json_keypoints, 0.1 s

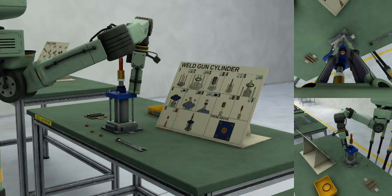R 702 31 170, -10 10 -99, -58 -82 -3, 19. Base. Camera -193 -1353 408, 56 81 -17, 82 -57 0
{"arm": {"points": [714.5, 19.0, 288.2, 713.5, 47.6, 170.0, 690.9, 15.3, 169.0]}, "base": [0.0, 0.0, 0.000]}

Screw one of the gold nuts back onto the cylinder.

{"arm": {"points": [713.5, 14.9, 298.8, 712.0, 43.8, 180.7, 690.3, 10.9, 179.5]}, "base": [0.1, 0.1, 0.000]}
